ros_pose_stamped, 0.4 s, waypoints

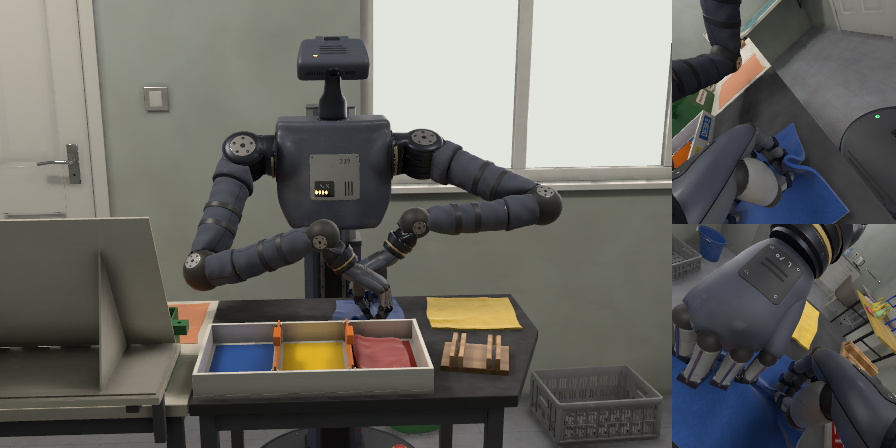R 389 66 16, 0 0 -100, 5 100 0, 0, tips 17 45 121, 21 59 125, 4 56 124, -13 54 122, -28 56 110. L 278 72 16, 0 -1 -100, 4 100 -1, 2, tips 16 -43 121, 20 -59 125, 4 -61 125, -13 -56 122, -28 -57 109. Base. Camera 2064 -86 661, -97 4 -25, 5 100 -1
right_pose: {position: {x: 0.3891, y: 0.0665, z: 0.0165}, orientation: {x: 0.023, y: 1.000, z: 0.001, w: 0.001}}
right_gripper: {position: 0.0000}
right_thumb: {thumb_x: 0.0167, thumb_y: 0.0455, thumb_z: 0.1209}
right_index: {index_x: 0.0214, index_y: 0.0588, index_z: 0.1255}
right_middle: {middle_x: 0.0037, middle_y: 0.0562, middle_z: 0.1241}
right_ring: {ring_x: -0.0127, ring_y: 0.0538, ring_z: 0.1218}
right_little: {little_x: -0.0280, little_y: 0.0557, little_z: 0.1096}
left_pose: {position: {x: 0.2784, y: 0.0716, z: 0.0164}, orientation: {x: -0.022, y: -1.000, z: 0.004, w: 0.001}}
left_gripper: {position: 0.0023}
left_thumb: {thumb_x: 0.0157, thumb_y: -0.0427, thumb_z: 0.1212}
left_index: {index_x: 0.0200, index_y: -0.0593, index_z: 0.1249}
left_middle: {middle_x: 0.0044, middle_y: -0.0605, middle_z: 0.1248}
left_ring: {ring_x: -0.0129, ring_y: -0.0560, ring_z: 0.1217}
left_little: {little_x: -0.0279, little_y: -0.0571, little_z: 0.1094}
base: {forward: 0.0000, left: 0.0000, turn_left: 0.000}

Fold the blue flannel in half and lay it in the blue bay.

right_pose: {position: {x: 0.3909, y: 0.0665, z: 0.0232}, orientation: {x: 0.024, y: 1.000, z: 0.000, w: 0.001}}
right_thumb: {thumb_x: 0.0187, thumb_y: 0.0685, thumb_z: 0.1089}
right_index: {index_x: 0.0197, index_y: 0.0385, index_z: 0.1177}
right_middle: {middle_x: 0.0048, middle_y: 0.0494, middle_z: 0.1210}
right_ring: {ring_x: -0.0127, ring_y: 0.0523, ring_z: 0.1218}
right_little: {little_x: -0.0278, little_y: 0.0543, little_z: 0.1096}
left_pose: {position: {x: 0.2797, y: 0.0717, z: 0.0226}, orientation: {x: -0.021, y: -1.000, z: 0.003, w: 0.002}}
left_gripper: {position: 0.0000}
left_thumb: {thumb_x: 0.0187, thumb_y: -0.0666, thumb_z: 0.1093}
left_index: {index_x: 0.0200, index_y: -0.0413, index_z: 0.1179}
left_middle: {middle_x: 0.0049, middle_y: -0.0511, middle_z: 0.1208}
left_ring: {ring_x: -0.0128, ring_y: -0.0543, ring_z: 0.1212}
left_little: {little_x: -0.0279, little_y: -0.0561, little_z: 0.1094}
